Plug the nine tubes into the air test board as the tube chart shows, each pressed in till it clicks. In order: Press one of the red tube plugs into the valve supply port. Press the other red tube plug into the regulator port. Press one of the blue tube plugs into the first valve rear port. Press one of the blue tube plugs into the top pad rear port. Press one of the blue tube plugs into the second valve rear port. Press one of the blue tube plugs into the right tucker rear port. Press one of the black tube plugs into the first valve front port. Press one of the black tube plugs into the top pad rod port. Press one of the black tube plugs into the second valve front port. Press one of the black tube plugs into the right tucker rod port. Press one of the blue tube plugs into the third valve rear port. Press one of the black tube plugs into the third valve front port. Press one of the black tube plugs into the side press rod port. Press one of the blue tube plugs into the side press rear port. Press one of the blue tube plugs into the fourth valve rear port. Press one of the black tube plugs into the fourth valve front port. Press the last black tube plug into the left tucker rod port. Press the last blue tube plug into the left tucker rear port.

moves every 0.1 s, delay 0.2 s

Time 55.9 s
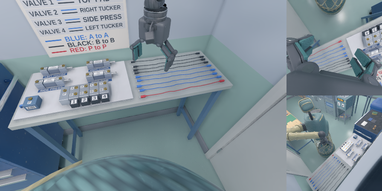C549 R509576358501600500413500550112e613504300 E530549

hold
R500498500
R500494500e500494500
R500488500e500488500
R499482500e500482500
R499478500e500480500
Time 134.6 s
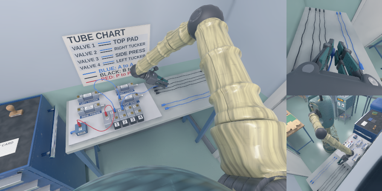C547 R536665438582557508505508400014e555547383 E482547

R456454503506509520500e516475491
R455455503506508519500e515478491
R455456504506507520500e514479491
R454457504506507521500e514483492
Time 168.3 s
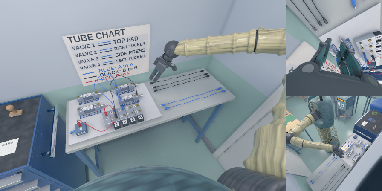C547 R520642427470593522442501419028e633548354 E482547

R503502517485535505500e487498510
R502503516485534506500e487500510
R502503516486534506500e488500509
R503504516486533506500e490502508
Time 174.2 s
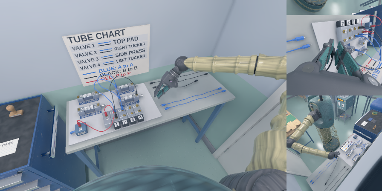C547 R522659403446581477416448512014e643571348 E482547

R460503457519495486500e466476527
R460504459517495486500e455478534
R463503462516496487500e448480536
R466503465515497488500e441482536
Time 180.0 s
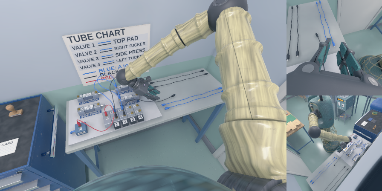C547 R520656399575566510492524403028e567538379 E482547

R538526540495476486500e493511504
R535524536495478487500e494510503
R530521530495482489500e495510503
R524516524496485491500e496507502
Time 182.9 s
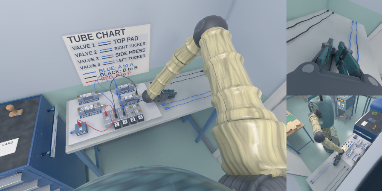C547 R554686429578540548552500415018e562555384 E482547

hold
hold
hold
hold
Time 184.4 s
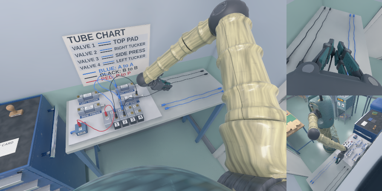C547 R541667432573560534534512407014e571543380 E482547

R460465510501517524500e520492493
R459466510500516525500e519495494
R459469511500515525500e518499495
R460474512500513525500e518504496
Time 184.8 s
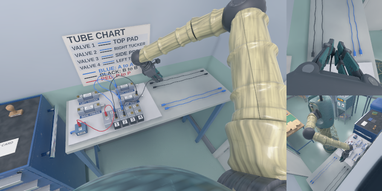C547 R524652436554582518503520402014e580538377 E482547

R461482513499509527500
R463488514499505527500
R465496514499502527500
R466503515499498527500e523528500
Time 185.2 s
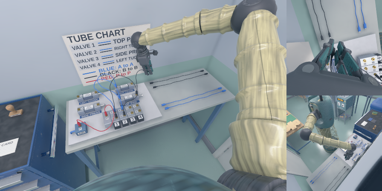C547 R505641443518598510479514403014e589540375 E482547

R469509515499495527500e522534501
R472513515500494526500e520538501
R473520514500494525500
R475527512500494522500
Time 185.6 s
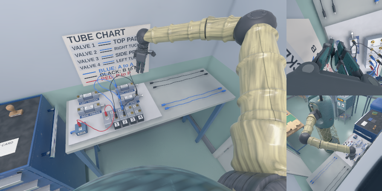C547 R492644449480598508481504402014e596553376 E482547

R483532508501496515500
R491532503501499507500
R496526499e499519502
R497519498e499513501
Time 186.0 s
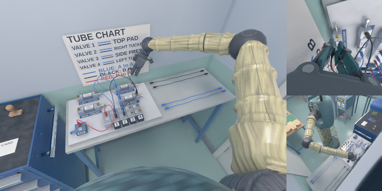C547 R485655452459591505487500401014e598565377 E482547

R499514499e498506501
R499509499
hold
R500501499
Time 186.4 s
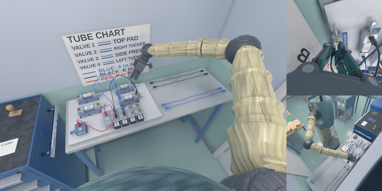C547 R484663452459591506486500401014e597570378 E482547

hold
R499500500
hold
hold
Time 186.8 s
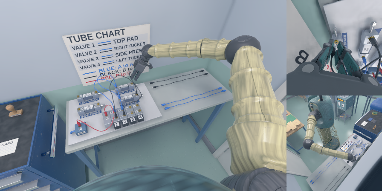C547 R484664452459591506486500401014e597571378 E482547

hold
R500506496
R499513494
R499516495
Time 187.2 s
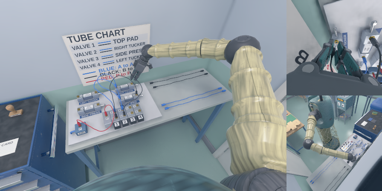C547 R484665452459591506486500401014e597571378 E482547

R499513497
R500511498
R500510499
R500512499500500500500
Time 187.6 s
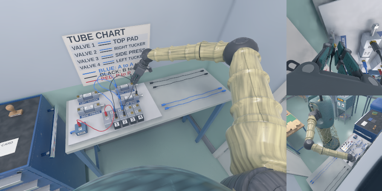C547 R484670450458591506486500401014e596573378 E482547

R500514499e499510501
R500513500
R500510500
hold
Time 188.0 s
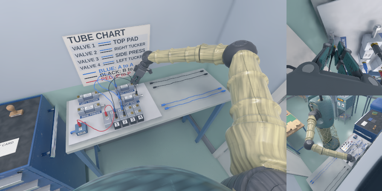C547 R484673451457590506486500401014e597576379 E482547

hold
hold
R500505500
R500502500499500498514
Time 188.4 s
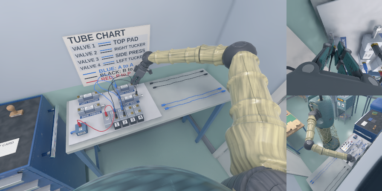C547 R484673451457590506486500401014e597577379 E482547

hold
hold
hold
R501496499
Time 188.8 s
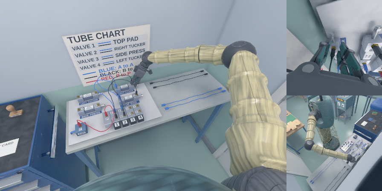C547 R484674450458590505486500401028e596576378 E482547

R506487498
R514475498
R521461497e523482490
R526454495500501500500e529480486
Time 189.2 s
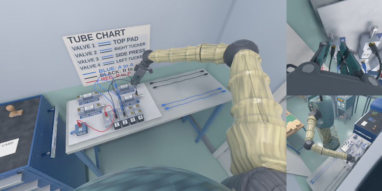C547 R487669450458591506486500401028e600573377 E482547

R530453496497509500500e530477484
R532458499494518501500e528479484
R529471501490527502500e524483485
R525484502488533502500e518488488
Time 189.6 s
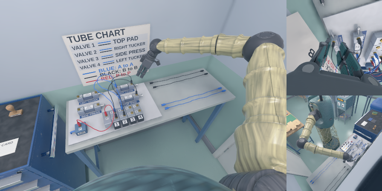C547 R498651449458591508477498403028e609565372 E482547

R522490502487535502500
R521492501487535502500
R520493498485534504500
R518495495483533505500e514496490
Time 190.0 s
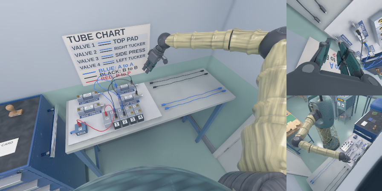C547 R509644449460591512434481427028e618558366 E482547

R516499491481531507500e514501491
R514502489480530508500e516505490
R513503487480529509500
R513504485480528510500
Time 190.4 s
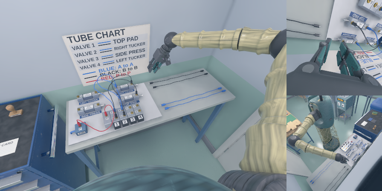C547 R517642447457590509412461473028e624556362 E482547

R515506483478527510500
R516510480476525510500
R518515476475523510500
R520519473475520510500e523522483
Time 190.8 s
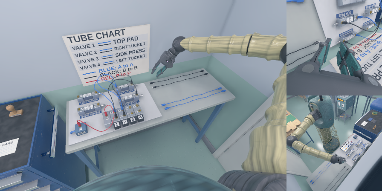C547 R524646439445583500421448532028e634560355 E482547

R522523469473518510500
R524526466472515510500
R525529465472513511500
R525531464473511511500
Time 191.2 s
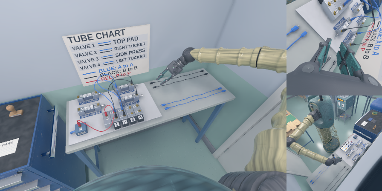C547 R532654428433574489440456567028e641567349 E482547

R524531465474509511500e516524484
R522528468476508510500e512523486
R518524473480507509500
R515518478485505507500
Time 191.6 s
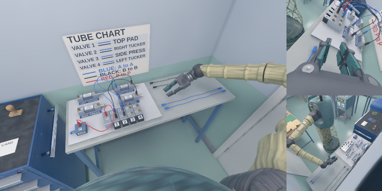C547 R543667413420555475458480589028e649576342 E482547

R511514483489503505500
R507510488492503503500
R504507491494502502500
R503505494496501502500
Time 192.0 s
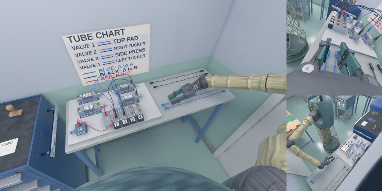C547 R549674404413541471467496594028e653582338 E482547

hold
hold
R499499499
hold
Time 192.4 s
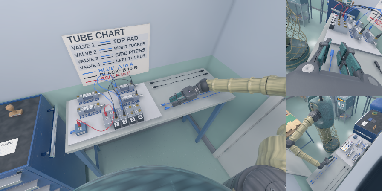C547 R550676402412537471468500595028e653583337 E482547

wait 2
R493508498
R486516496500499500500
R486518497
R490515498500499500500
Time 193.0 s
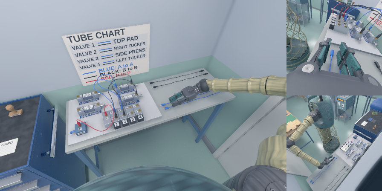C547 R548679401412537470468500595028e651584339 E482547

R495513498
R496511498
R498506499
hold
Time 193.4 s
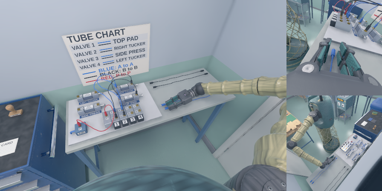C547 R545685401412537469467500594028e648587343 E482547

R499501499500500499472
hold
hold
hold
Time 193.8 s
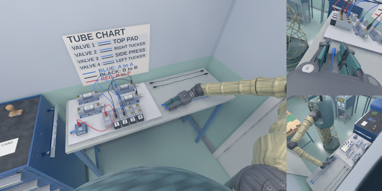C547 R545686401413537469466500594024e648587343 E482547

hold
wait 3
R499488499501499500500e506498493
R498476497503498499500
R496469492509493497500
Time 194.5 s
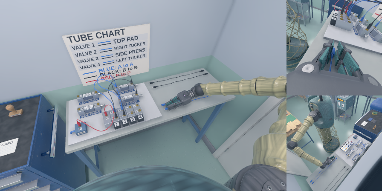C547 R545686401413538469466500594014e648587343 E482547

R492469487515487495500
R490473485520483493500
R489477484522481492500
R490479483522481492500
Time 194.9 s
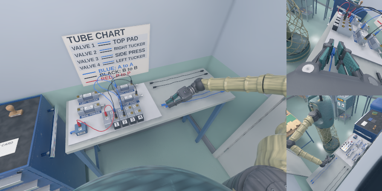C547 R543675398418545466457490590014e652582338 E482547

R491479483522481493500
R490479484523481493500
R489480484523482492500e503489495
R485482484522482491500e500490499
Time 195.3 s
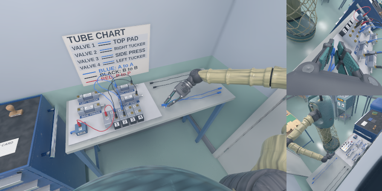C547 R539666391434565464433469567014e654574336 E482547

R482485483522483491500
R476489483521484490500
R470493483521485489500
R465498483521486488500e474481528
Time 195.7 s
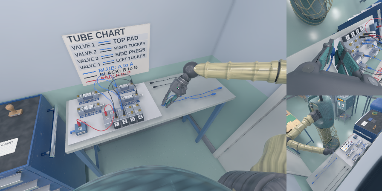C547 R533657384452584474414461534014e654569335 E482547

R461502483521487488500
R461504483520488488500
R461504485519489489500e449478541
R462505486518489489500e445482541
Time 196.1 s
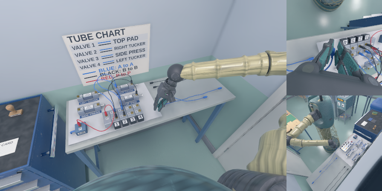C547 R519657377471595494404471503014e643560347 E482547

R464504487518490490500e442485538
R464505494517490491500e439487535
R464505503515491493500e439491531
R468506517511493496500e453496522
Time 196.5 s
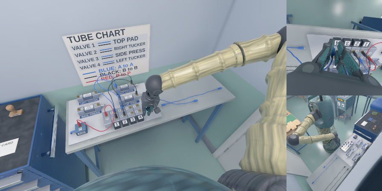C547 R500659370487597520403491479014e613550368 E482547

R474507529507494499500e470501513
R481506531503496500500e484503508
R486504527502497501500
R489503521502498501500
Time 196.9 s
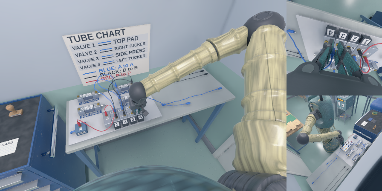C547 R488661377490594532405500469014e599550374 E482547

R491502515502498501500
R495501510
R497501507
hold
